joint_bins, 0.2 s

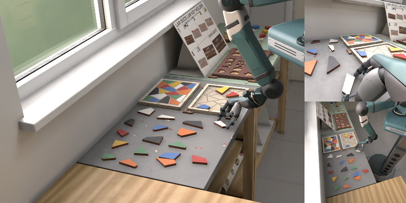R joints -39 92 120 -82 52, 314 255 15, -1 61 -79, 100 1 0, 33, tips 15 14 124, 15 81 126, 6 43 70. Torso joints 816. Base. Camera -1030 974 866, 85 -28 -44, -34 -94 -8

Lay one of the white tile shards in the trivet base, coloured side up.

128 128 128 128 128 98 128 128 128 128 128 128 128 128 130 128 128 128 128
